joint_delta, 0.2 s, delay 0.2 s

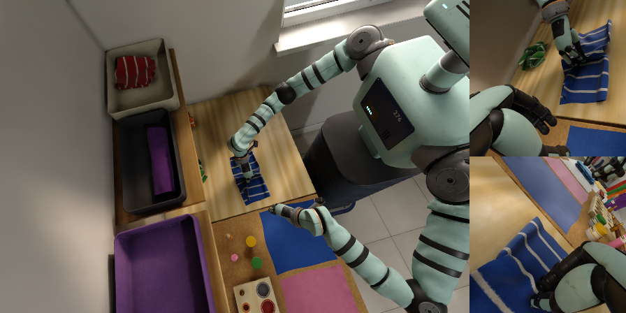R joints 49 17 -41 58 97 -78 -44, 502 -29 18, 0 0 -100, -4 100 0, 0, tips 13 30 105, 17 43 106, 3 43 106. L joints 35 60 -47 121 64 -66 46, 426 173 121, 0 0 -100, -80 59 0, 25, tips 13 -20 104, 18 -58 105, 3 -58 105. Torso joints 298. Base. Camera 569 264 955, -3 -40 -92, -97 22 -7

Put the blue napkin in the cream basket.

R505518499543510480541500t501513496i500492497m500496498 L500500500500500500500501t500500500i500500500 B500500500
